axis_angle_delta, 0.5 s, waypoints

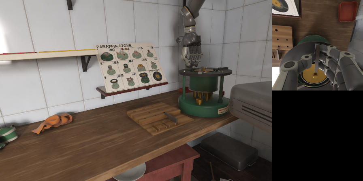R 637 33 264, 3 -7 -100, 38 -92 8, 5, tips 0 -16 176, 30 13 178, 0 12 178, -30 12 178. Base. Camera -228 487 355, 96 -12 -25, -14 -99 -6

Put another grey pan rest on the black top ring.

position: 0.0 0.0 -0.3; gripper: 0.0; thumb: 0.0 1.2 -0.5; index: 0.0 -0.6 -0.3; middle: 0.0 -1.2 -0.5; ring: 0.0 -0.6 -0.2
base: 0.0 0.0 0.0
